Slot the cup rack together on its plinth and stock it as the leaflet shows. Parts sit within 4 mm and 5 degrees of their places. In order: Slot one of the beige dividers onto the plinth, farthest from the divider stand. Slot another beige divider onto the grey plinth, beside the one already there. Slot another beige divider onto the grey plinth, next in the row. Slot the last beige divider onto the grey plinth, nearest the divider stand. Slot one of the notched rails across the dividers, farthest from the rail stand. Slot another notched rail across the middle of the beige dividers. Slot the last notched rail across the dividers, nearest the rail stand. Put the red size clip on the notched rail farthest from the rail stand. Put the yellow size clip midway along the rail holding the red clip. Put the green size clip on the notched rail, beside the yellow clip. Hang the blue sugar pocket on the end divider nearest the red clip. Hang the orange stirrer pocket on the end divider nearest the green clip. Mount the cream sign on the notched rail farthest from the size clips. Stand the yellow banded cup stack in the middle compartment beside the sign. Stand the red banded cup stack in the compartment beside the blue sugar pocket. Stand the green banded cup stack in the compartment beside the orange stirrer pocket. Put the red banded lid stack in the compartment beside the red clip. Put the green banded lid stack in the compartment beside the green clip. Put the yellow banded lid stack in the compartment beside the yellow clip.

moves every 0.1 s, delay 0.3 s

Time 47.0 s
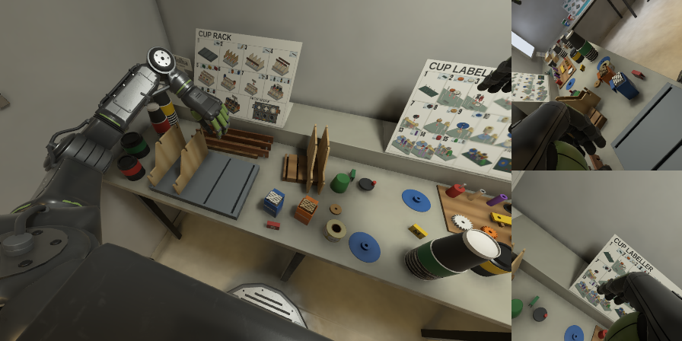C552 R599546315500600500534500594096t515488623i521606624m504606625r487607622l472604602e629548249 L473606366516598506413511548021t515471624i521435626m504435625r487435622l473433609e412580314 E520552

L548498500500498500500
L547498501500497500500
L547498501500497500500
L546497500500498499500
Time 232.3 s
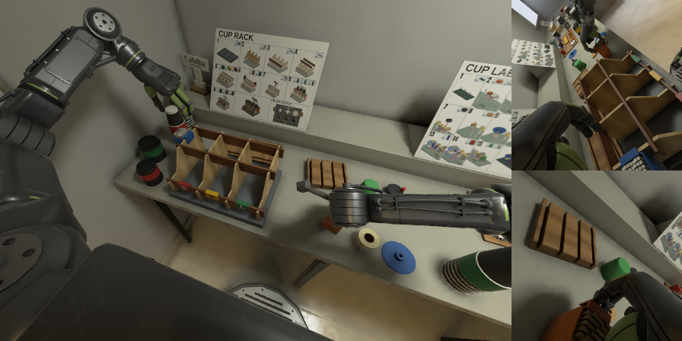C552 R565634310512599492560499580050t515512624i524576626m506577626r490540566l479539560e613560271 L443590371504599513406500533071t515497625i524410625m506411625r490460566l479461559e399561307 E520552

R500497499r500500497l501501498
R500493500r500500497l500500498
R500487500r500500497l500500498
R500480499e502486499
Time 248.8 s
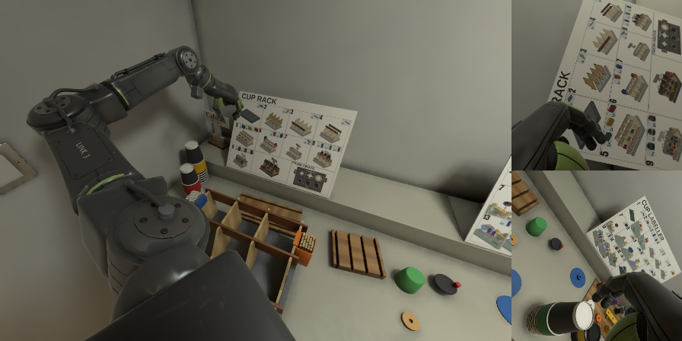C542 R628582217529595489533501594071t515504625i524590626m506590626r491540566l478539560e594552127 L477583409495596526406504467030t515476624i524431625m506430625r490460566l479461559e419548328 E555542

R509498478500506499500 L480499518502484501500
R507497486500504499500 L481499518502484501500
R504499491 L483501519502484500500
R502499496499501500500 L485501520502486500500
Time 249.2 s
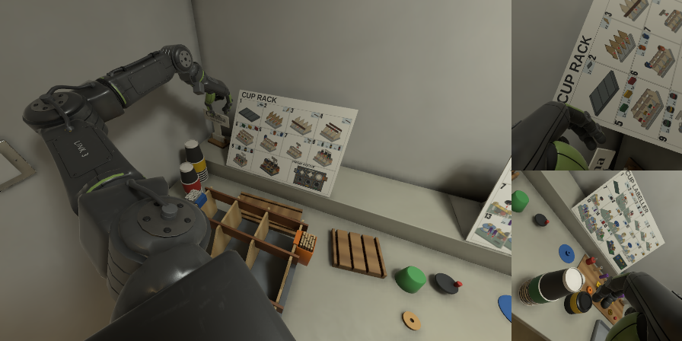C542 R634579202529594485546500589071t515504625i524590626m506590626r491540566l478539560e587559121 L468582417488596525416504447030t515476624i524431625m506430625r490460566l479461559e419546328 E555542

L487503521501488501500
L493506523501490501500
L499509524501492501500
L503510523501494500500
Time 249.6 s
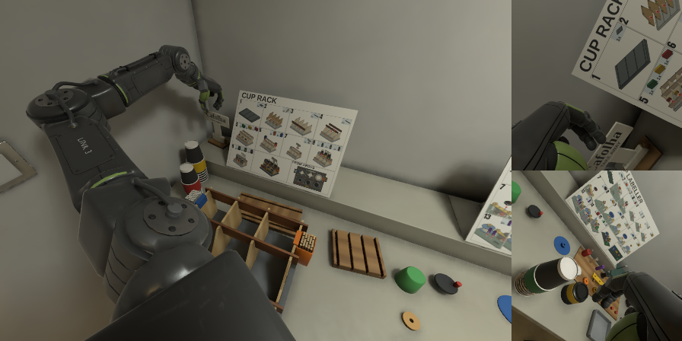C542 R636579198530594484549500587071t515504625i524590626m506590626r491540566l478539560e585561120 L461583424483595524428505430030t515476624i524431625m506430625r490460566l479461559e421546330 E555542

L506510522501496500500
L507509521501497501500
L507508518500498501500
L506506513500499500500
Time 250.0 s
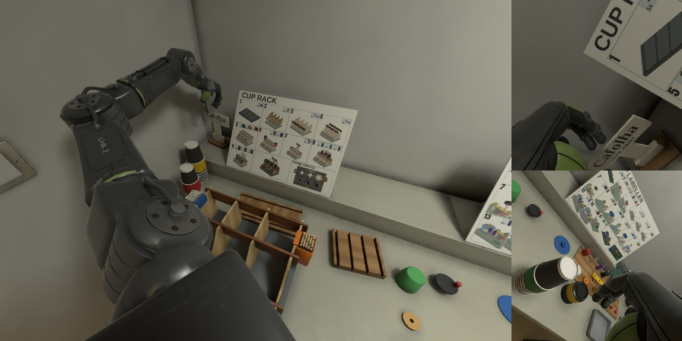C542 R636579198530594483549500587071t515504625i524590626m506590626r491540566l478539560e585561120 L458587435479595522439505421030t515476624i524431625m506430625r490460566l479461559e427550336 E555542

L504504507501499500500
L502501502
hold
L500498499500500500500
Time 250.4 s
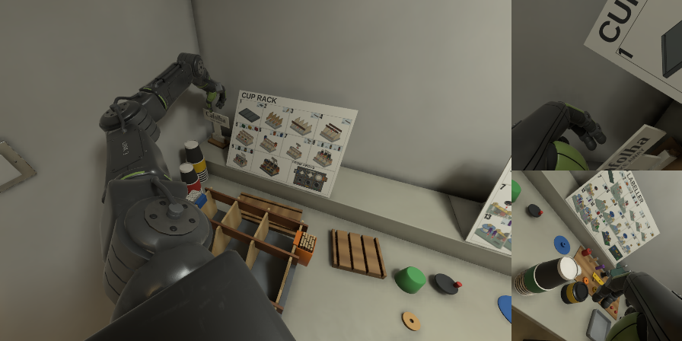C542 R636579198530594483549500587071t515504625i524590626m506590626r491540566l478539560e585561120 L460590442478595521442505419030t515476624i524431625m506430625r490460566l479461559e436557343 E555542

hold
hold
hold
hold
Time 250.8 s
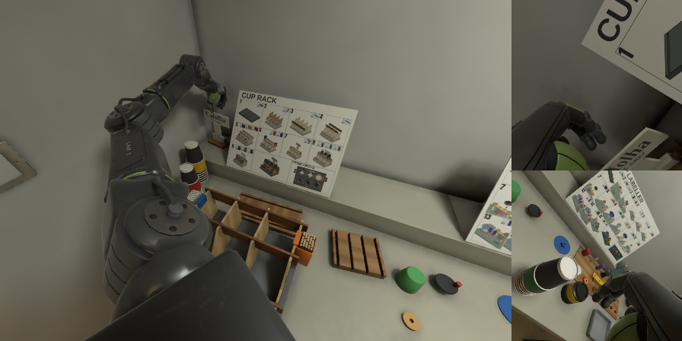C542 R636579198530594483549500587071t515504625i524590626m506590626r491540566l478539560e585561120 L461591444478595522442505418030t515476624i524431625m506430625r490460566l479461559e437558344 E555542

hold
R501500499 L501498500
hold
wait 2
L500502499
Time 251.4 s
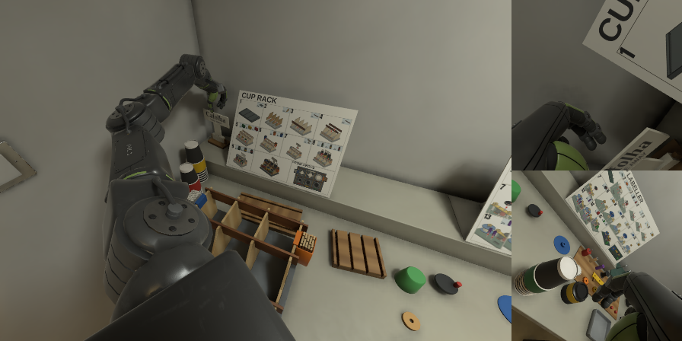C542 R636579198530594483549500587071t515504625i524590626m506590626r491540566l478539560e585561120 L461591444478595522442505418030t515476624i524431625m506430625r490460566l479461559e438558344 E555542

L499505498
L499510498
L499514498
L499515499500501500500
L500514499
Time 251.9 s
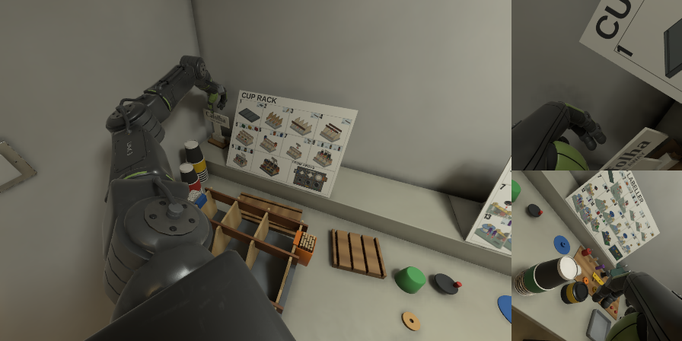C542 R636579198530594483549500587071t515504625i524590626m506590626r491540566l478539560e585561120 L461593444478595521442505418030t515476624i524431625m506430625r490460566l479461559e437558344 E555542

L500512500
L500508500
hold
L501500499
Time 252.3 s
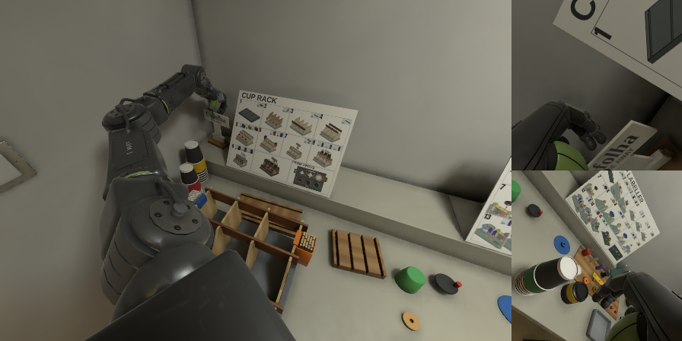C542 R636579198530594483549500587071t515504625i524590626m506590626r491540566l478539560e585561120 L461599444478595521442505419030t515476624i524431625m506430625r490460566l479461559e436558343 E555542

hold
hold
Lt500496500i500504500m500504500
hold
Li500505500m500505500
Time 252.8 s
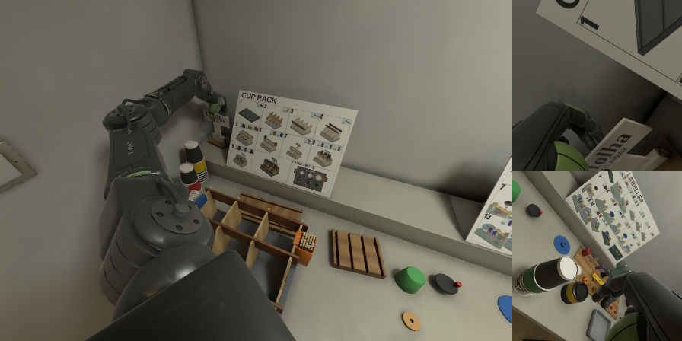C542 R636579198530594483549500587071t515504625i524590626m506590626r491540566l478539560e585561120 L461602444478595521442505419030t515476624i524431625m506430625r490460566l479461559e436558343 E555542

Lt500497500i500505500m500505500
Lt500497500i500505500m500505500
Lt500497500i500505500m500505500
Lt499497500i500505500m500505500
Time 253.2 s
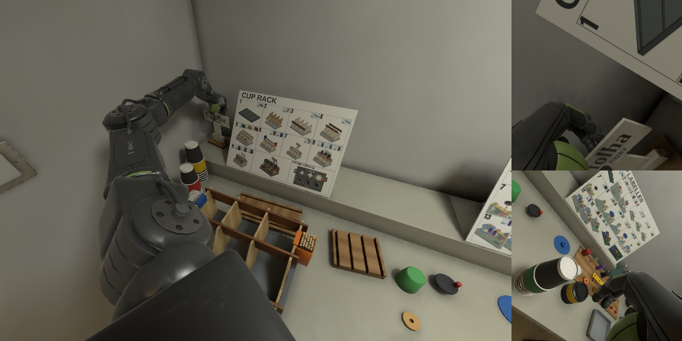C542 R636579198530594483549500587071t515504625i524590626m506590626r491540566l478539560e585561120 L461602444478595521442505419022t515472624i524435625m506435625r490460566l479461559e436558343 E555542

Lt499497500i500505500m500505500
Lt500496500i500505500m500505500
Lt500496500i500505500m500505500
Lt500496500i500505500m500505500
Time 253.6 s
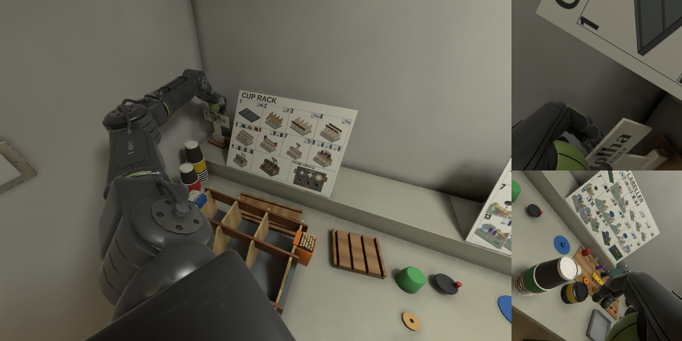C542 R636579198530594483549500587071t515504625i524590626m506590626r491540566l478539560e585561120 L461602444478595521442505419012t515468624i524442625m506441625r490460566l479461559e436558343 E555542

Lt500496500i500504500m500505500
Lt500498500m500503500
Lt501493498i499504498m500503498l500500499
Lt502484494i498507497m499506496r500500497l500500497
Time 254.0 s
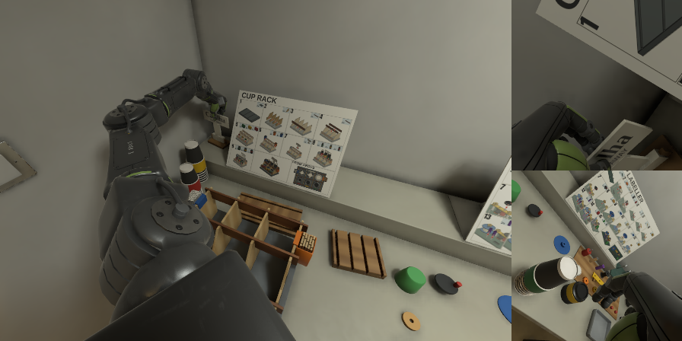C542 R636579198530594483549500587071t515504625i524590626m506590626r491540566l478539560e585561120 L461602444478595521442505419002t515464624i524447626m506447626r490460566l479461559e436558343 E555542

L500499499t502478491i497509495m499509494l501500497
Lt502480492r500500497
Lt502480492i497511496m499510495r500500497l501499498
Ll500500498
Lr500500497l500500498
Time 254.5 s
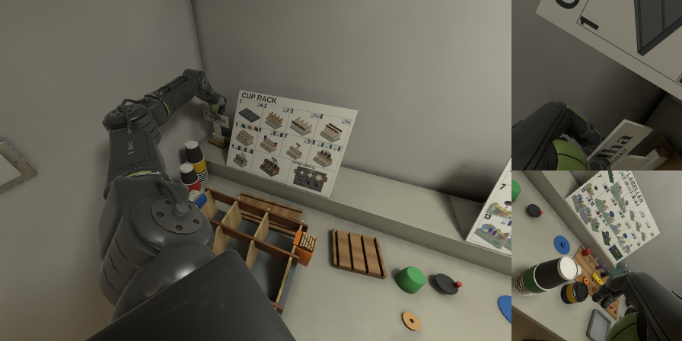C542 R636579198530594483549500587071t515504625i524590626m506590626r491540566l478539560e585561120 L461602444478595521442505419000t515462624i524448625m506448625r490460564l479461557e436558343 E555542

Lr500500497l500500498
L500498499
L500496499r500499497l500499498
L500494499
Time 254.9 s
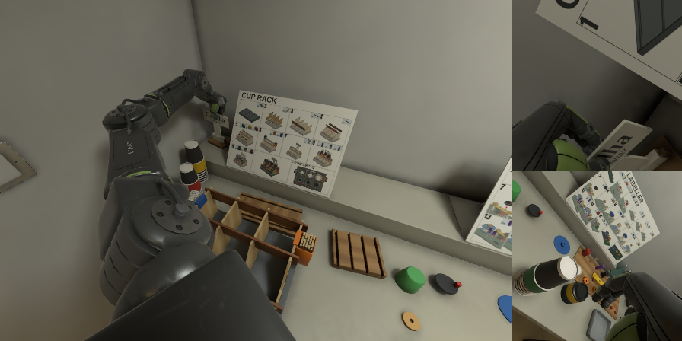C542 R636579198530594483549500587071t515504625i524590626m506590626r491540566l478539560e585561120 L461602444478595521442505419000t515462624i524449626m506449625r490460561l479461555e436558343 E555542

L500490499
L501488498r500499499l500499499
L501487498
L500486498
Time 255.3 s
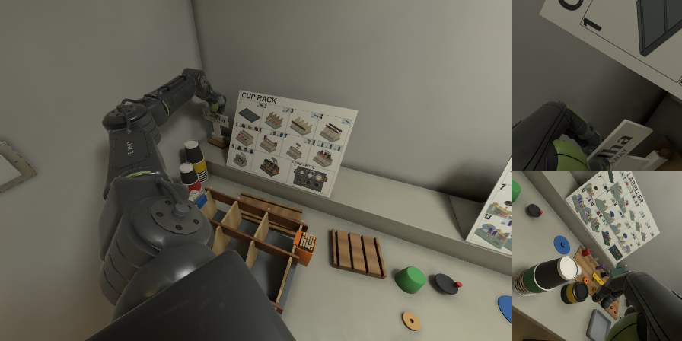C542 R636579198530594483549500587071t515504625i524590626m506590626r491540566l478539560e585561120 L461601444478595521442505419000t515462624i524449626m506449625r490459557l479460552e436558343 E555542

L500486499r499499499
L500487499
L500490499
L500492499
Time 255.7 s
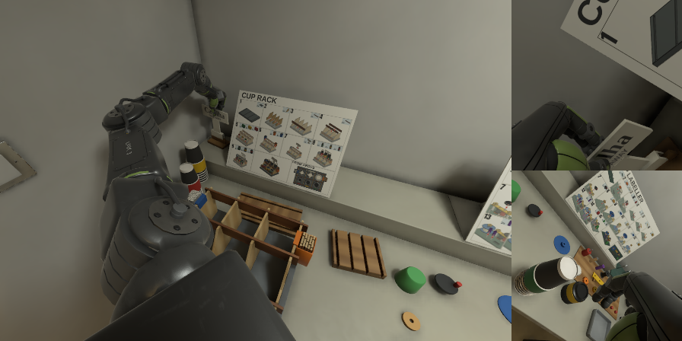C542 R636579198530594483549500587071t515504625i524590626m506590626r491540566l478539560e585561120 L461597444478595522442505419000t515462624i524449626m506449625r490458557l478459551e436558343 E555542

L500495499
hold
hold
L500496497
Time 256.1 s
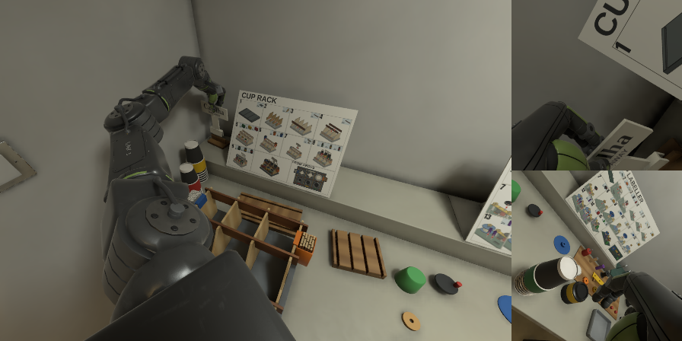C542 R636579198530594483549500587071t515504625i524590626m506590626r491540566l478539560e585561120 L460592444478595521442505419000t515462624i524449626m506449625r490458556l478459551e437558343 E555542

L500493494
L498488490
L497484485
L496480479
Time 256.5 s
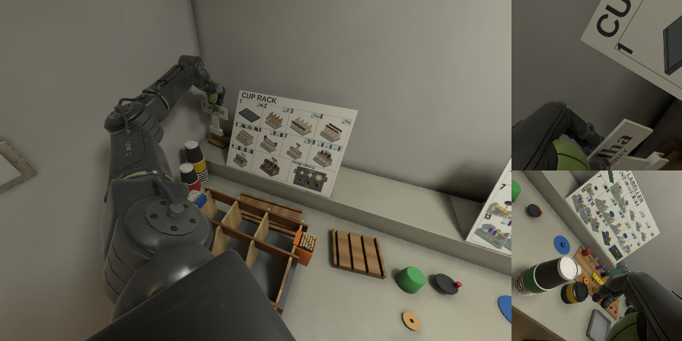C542 R636579198530594483549500587071t515504625i524590626m506590626r491540566l478539560e585561120 L460592444478595521442505419000t515462624i524449626m506449625r490458556l478459551e437558343 E555542

L496477475
L495474475
L496475474
L499477473500499500500
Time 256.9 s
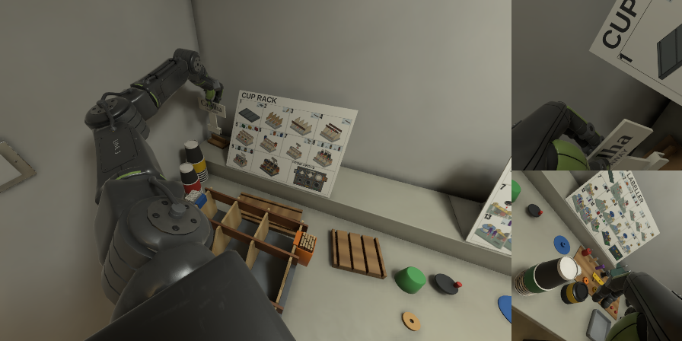C542 R636579198530594483549500587071t515504625i524590626m506590626r491540566l478539560e585561120 L459586438478595522442505419000t515462624i524449626m506449625r490458556l478459551e431553339 E555542

L503479471500498500500
L509482468500496499500
L514486465500495499500
L519491462500494499500
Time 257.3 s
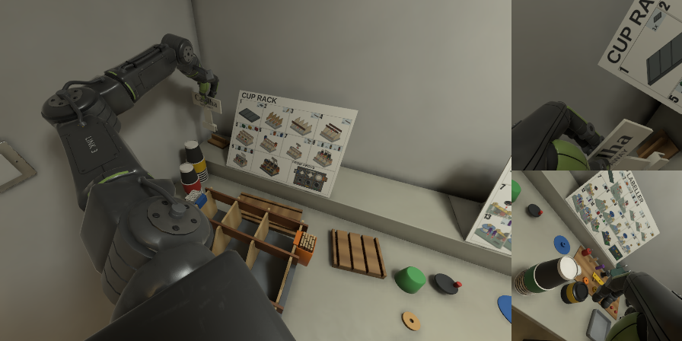C542 R636579198530594483549500587071t515504625i524590626m506590626r491540566l478539560e585561120 L458576427478595522442505419000t515462624i524449626m506449625r490458556l478459551e422545331 E555542

L524495462500493499500
L528499464499493499500e496496494
Re501504501 L532500467499494499500
L535502469500496499500e504500505
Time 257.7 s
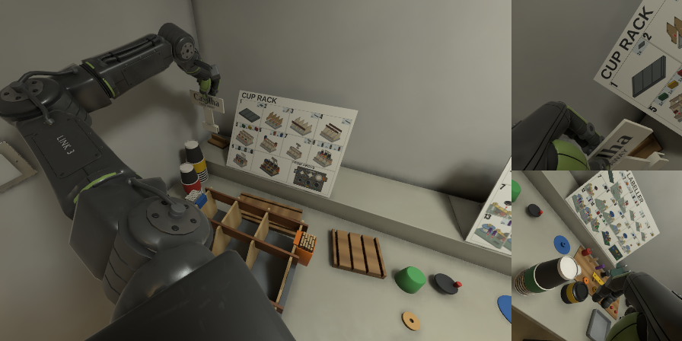C542 R636579198530594483549500587071t515504625i524590626m506590626r491540566l478539560e585561120 L463570412477595521448507415000t515462624i524449626m506449625r490458556l478459551e416539323 E555542

L536504471500497499500
L539504474
L541506476
L540505477
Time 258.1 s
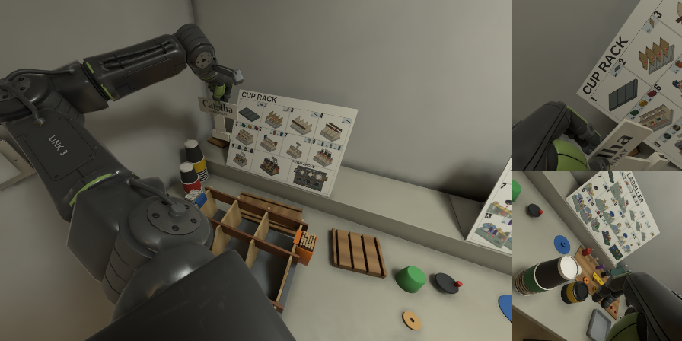C542 R636578198530594483549500587071t515504625i524590626m506590626r491540566l478539560e585561120 L476570398477595519456507411000t515462624i524449626m506449625r490458556l478459551e416538322 E555542

L538505476
L538505475
L537505476
L535505478
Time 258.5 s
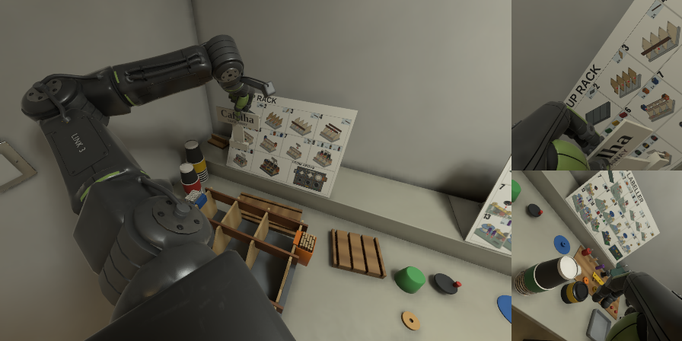C542 R636579198530594483549500587071t515504625i524590626m506590626r491540566l478539560e585561120 L493573387477595519457508410000t515462624i524449626m506449625r490458556l478459551e422542331 E555542

L532505481
L526504485
L520502488
L513501491e519506506
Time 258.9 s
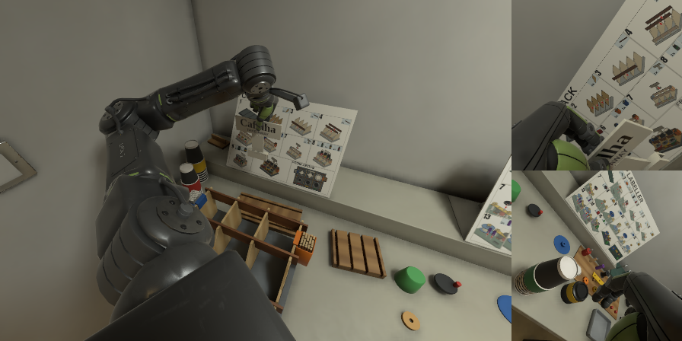C542 R636579198530594483549500587071t515504625i524590626m506590626r491540566l478539560e585561120 L507575378477596519457508410000t515462624i524449626m506449625r490458556l478459551e438559344 E555542

L508500494
Le503497501
hold
L499500500
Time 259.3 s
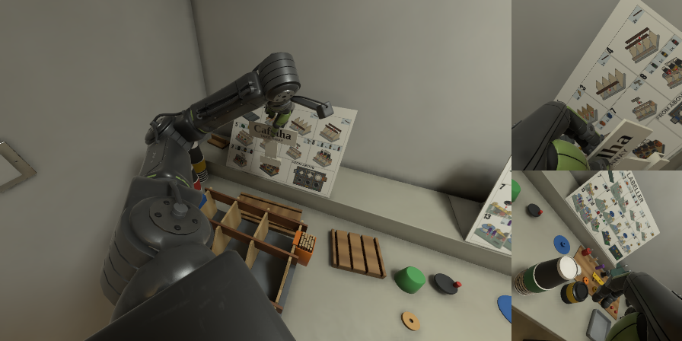C542 R636579198530594483549500587071t515504625i524590626m506590626r491540566l478539560e585561120 L517577372477596519457508410000t515462624i524449626m506449625r490458556l478459551e452568349 E555542

hold
B499499500
B493496500
B480489500
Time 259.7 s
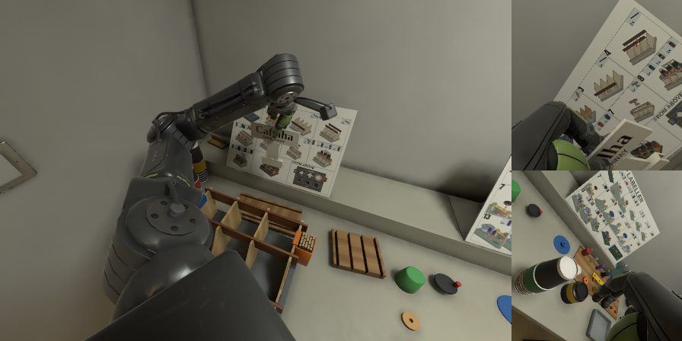C542 R636579198530594483549500587071t515504625i524590626m506590626r491540566l478539560e585561120 L519577372477595519457507410000t515462624i524449626m506449625r490458556l478459551e452568350 E555542

B467480500
B457474499
L497494492501500500500 B452472499
B452472499
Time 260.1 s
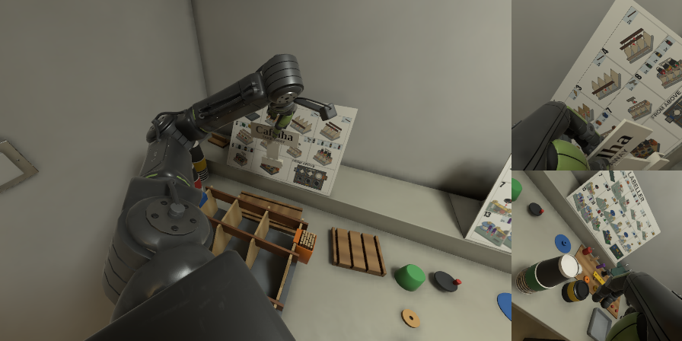C542 R636579198529594482549501587071t515504625i524590626m506590626r491540566l478539560e583561117 L519578371477596518457507410000t515462624i524449626m506449625r490458556l478459551e450567346 E555542

R502500503500500500500 L502501503 B458475500
B469481500
B482489500
hold
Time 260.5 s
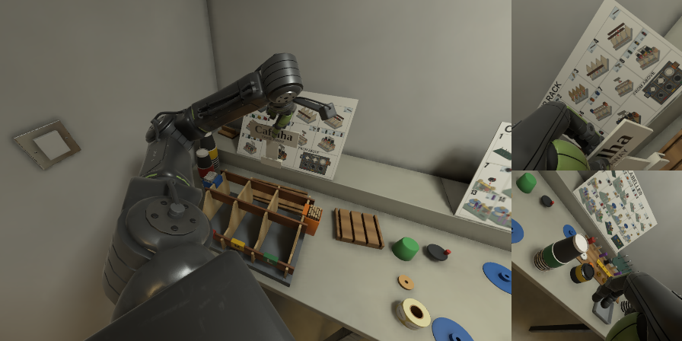C542 R636579198530594484549499587071t515504625i524590626m506590626r491540566l478539560e585561121 L518576372477595519457508410000t515462624i524449626m506449625r490458556l478459551e452568351 E555542

Lt501480492i497511495m500509495r500499500
hold
hold
hold
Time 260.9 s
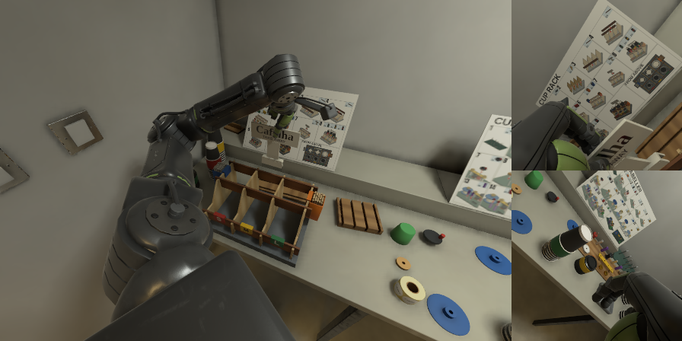C541 R637579199530594484549499587071t515504625i524590626m506590626r491540566l478539560e586561122 L519577373477595519457508410000t515462624i524449626m506449625r490458556l478459551e453568352 E555542

hold
hold
hold
hold
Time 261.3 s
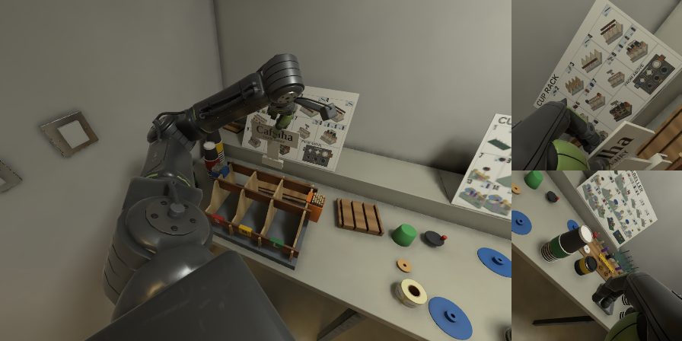C542 R636579198530594483550500587071t515504625i524590626m506590626r491540566l478539560e584561119 L519577371477595519457507410000t515462624i524450625m508449625r490457556l478459551e452568349 E555542

L499502501500499500500
L498506500501498500500e494496499
L497511500502497500500
L496515501502496501500
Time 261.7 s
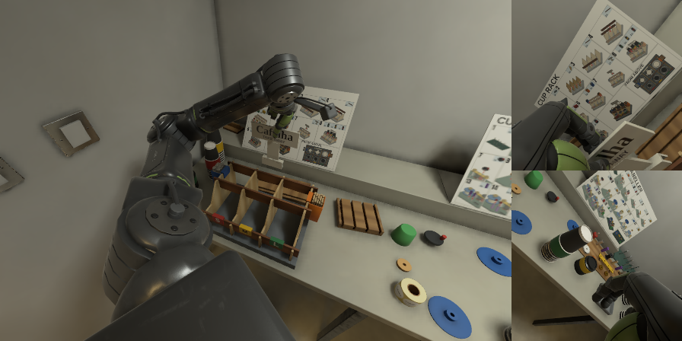C542 R636579198530594483550500587071t515504625i524590626m506590626r491540566l478539560e585561120 L519577372477595519457507410000t515462624i524450625m508449625r490457556l478459551e452568350 E555542

L497516500501497501500
L498513500501498500500
L499510500
L499506500
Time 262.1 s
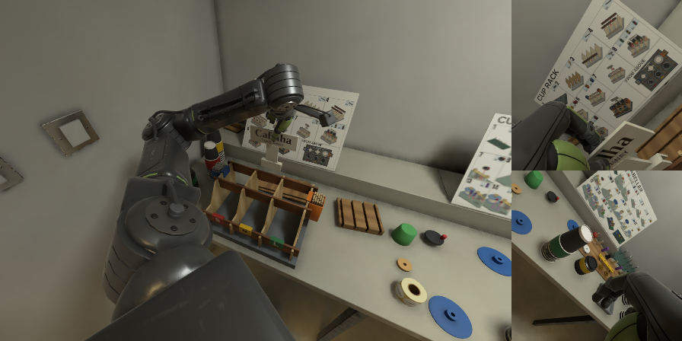C542 R636579198530594483550500587071t515504625i524590626m506590626r491540566l478539560e585561120 L518581372475595520461509408000t515462624i524450625m508449625r490457556l478459551e450567349 E555542

L499503500
Lt503480492i497509496
hold
hold
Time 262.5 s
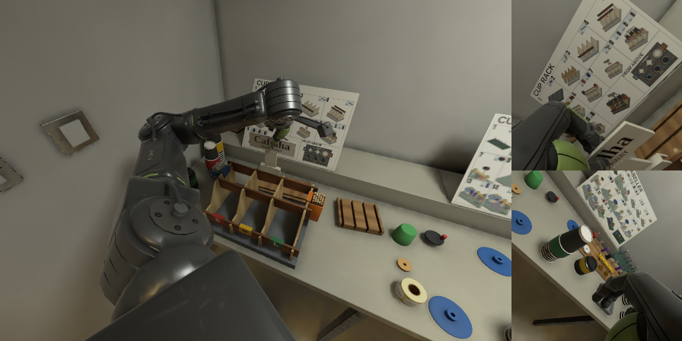C542 R636579198530594483550500587071t515504625i524590626m506590626r491540566l478539560e585561120 L518586372475595520462509408000t515462624i524450625m508449625r490457556l478459551e448567348 E555542

hold
hold
hold
hold
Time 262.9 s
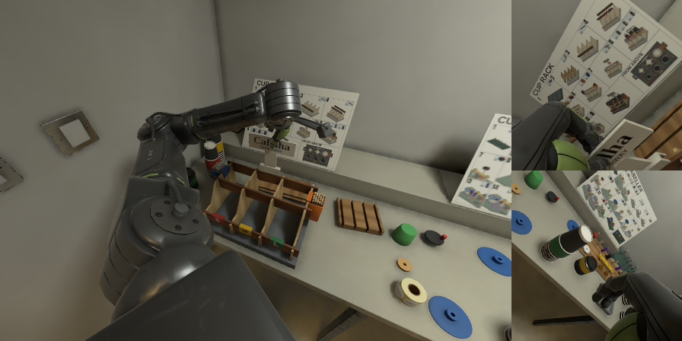C542 R636579198530594483550500587071t515504625i524590626m506590626r491540566l478539560e585561120 L517587372475595520462509408000t515462624i523449625m508449625r490457556l478459551e448567348 E555542

L499500500
L499500499499501500500
L499500499499502500500
L499499499
L499499499500502500500
L499499499499502500500
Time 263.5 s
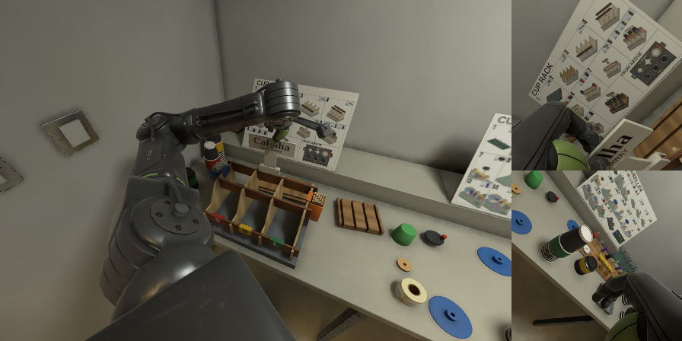C542 R636579198530594483550500587071t515504625i524590626m506590626r491540566l478539560e585561120 L517587372475595519462509408000t515462624i522449625m508449625r490457556l478459551e448567348 E555542

hold
Li499510496m497510495
hold
hold
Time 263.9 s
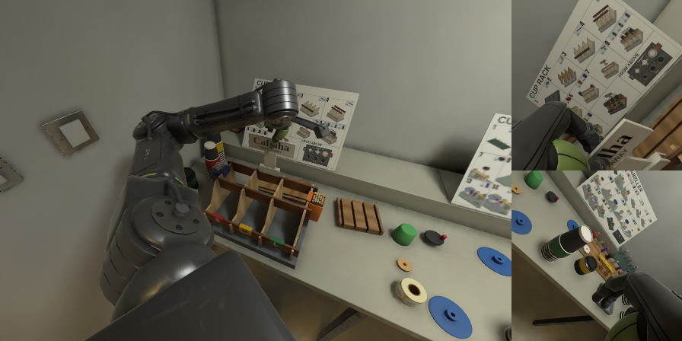C542 R636579198530594483550500587071t515504625i524590626m506590626r491540566l478539560e585561120 L517587372476595519459508409000t515462624i522449625m508449625r490457556l478459551e446566348 E555542

L500500500i497509496m500509495
L500501500501501500500
L500502500
L500504500
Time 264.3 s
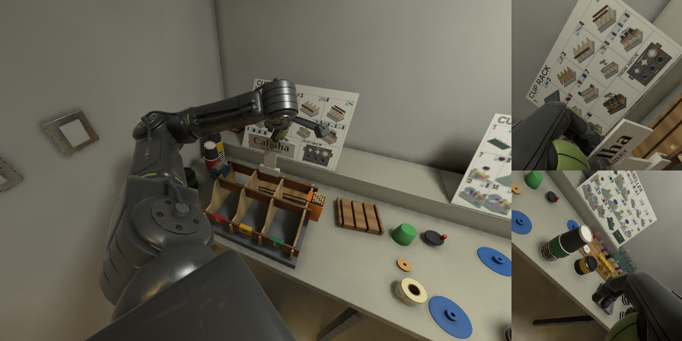C542 R636579198530594483550500587071t515504625i524590626m506590626r491540566l478539560e585561120 L517587372476595519459508409000t515462624i525449625m504449625r490457556l478459551e446566348 E555542

L499505500
L499505499
L500504499
L500504500
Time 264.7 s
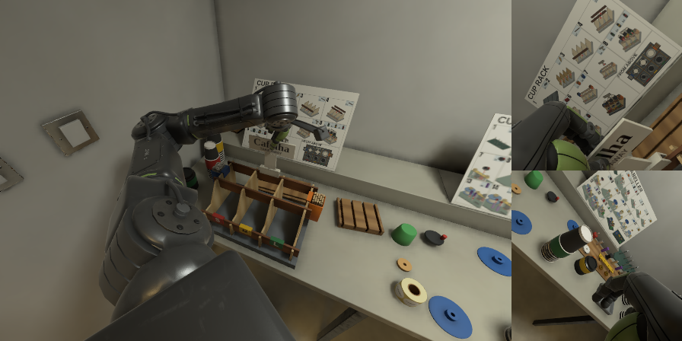C542 R636579198530594483550500587071t515504625i524590626m506590626r491540566l478539560e585561120 L517589372476595520458509410000t515462624i524449625m505449625r490457556l478459551e446566348 E555542

L500504500
L500505500
L500504499
L500503499
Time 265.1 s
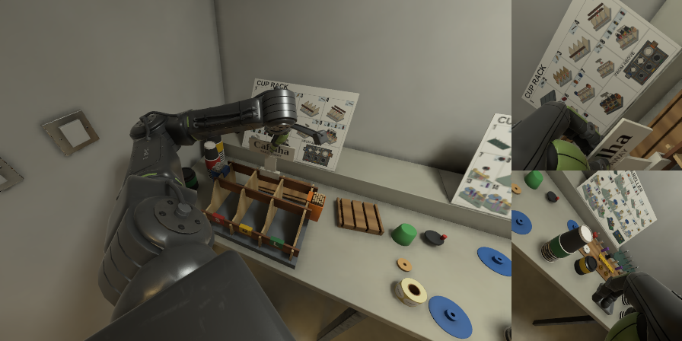C542 R636579198530594483550500587071t515504625i524590626m506590626r491540566l478539560e585561120 L517591372476595520458508409000t515462624i524449625m505449625r490457556l478459551e445566347 E555542

hold
hold
hold
Lt501490497i499505498m500505498
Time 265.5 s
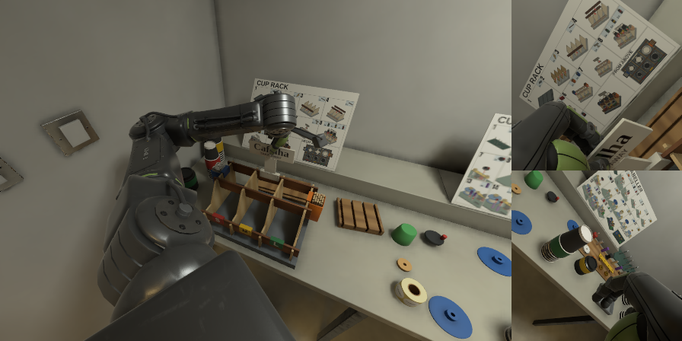C542 R636579198530594483550500587071t515504625i524590626m506590626r491540566l478539560e585561120 L518593372476595520458509409000t515462624i524449625m505449625r490457556l478459551e444566347 E555542

Lt499500500i500501500m500501500
Lt500502500i500498500m500498500
L499500500t500504500i500495500m500496500
Lt500509499i500487499m500487499r500501502l500501502
Lt500522500i500477500m500480500r500500504l500501504
Lt500531500i500473500m501470500r500501504l500501503
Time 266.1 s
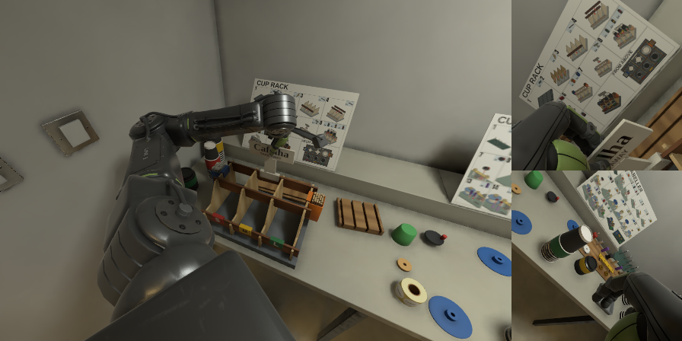C542 R636579198530594483550500587071t515504625i524590626m506590626r491540566l478539560e585561120 L518593372476595520458509409002t515465624i524448626m504448626r490457556l478459551e444566347 E555542

Lt500526500i499471500m501475501r500503504l501501505
Lm501480500r500502504
Lr500501505l501501504
Ll500500502
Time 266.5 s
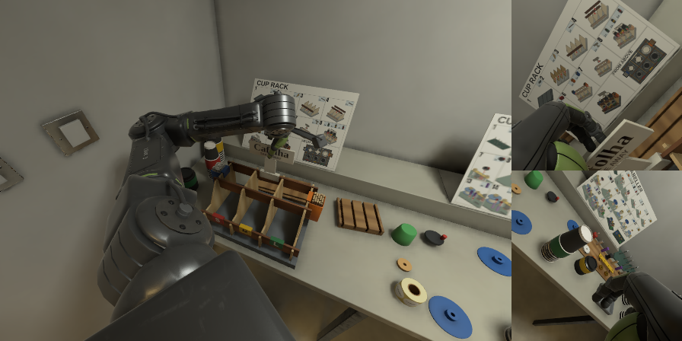C542 R636579198530594483550500587071t515504625i524590626m506590626r491540566l478539560e585561120 L517593372476595520458509409043t515484625i524426626m505427626r490458560l478460554e444566347 E555542

Lm501499499
hold
hold
L500495499
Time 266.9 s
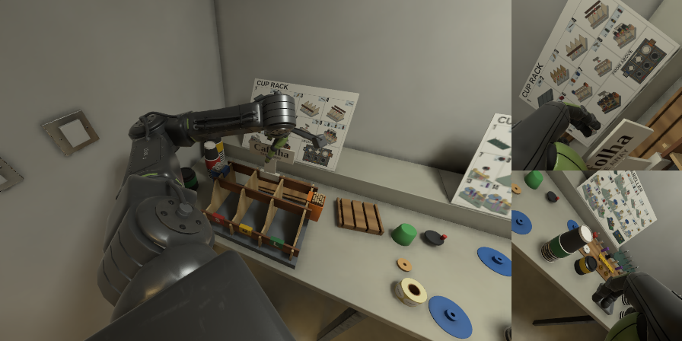C542 R636579198530594483550500587071t515504625i524590626m506590626r491540566l478539560e585561120 L517593372476595520458509409078t514500624i524407625m506407626r490460565l479461559e444566347 E555542

L500491499
L500485500
L500481500e506497502
L499478500
L498478502
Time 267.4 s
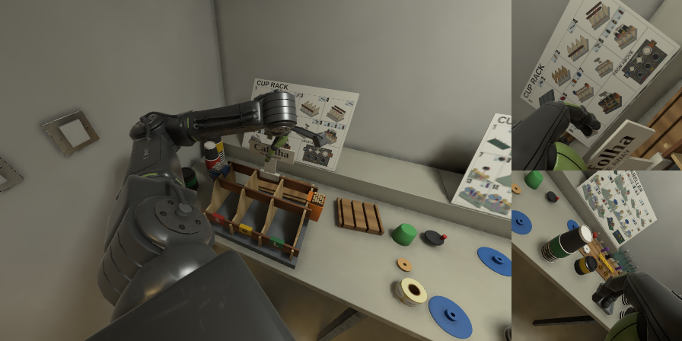C542 R636579198530594483550500587071t515504625i524590626m506590626r491540566l478539560e585561120 L517592372476595520458508409078t514500624i524407625m506407625r490460566l478461559e445566347 E555542

L494481506
L488484511500501501500
L481492518500502502500
L475501524500502502500
